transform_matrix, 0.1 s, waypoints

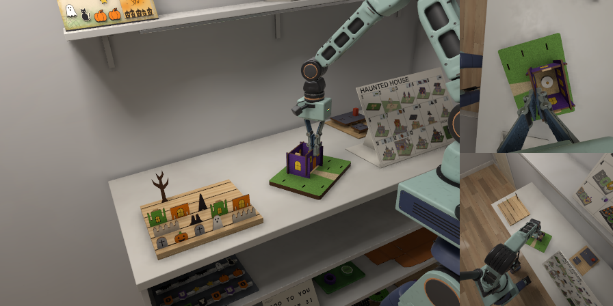R 471 136 104, 0 0 -100, 89 46 0, 3. Base. Camera -416 805 650, 83 -33 -44, -41 -90 -10
matrix: -0.456 0.890 0.000 0.471 0.890 0.456 -0.005 0.136 -0.004 -0.002 -1.000 0.104; gripper: 0.003
base: 0.000 0.000 0.000

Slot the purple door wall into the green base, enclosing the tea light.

matrix: -0.453 0.892 0.004 0.471 0.891 0.453 -0.007 0.136 -0.008 0.000 -1.000 0.098; gripper: 0.000
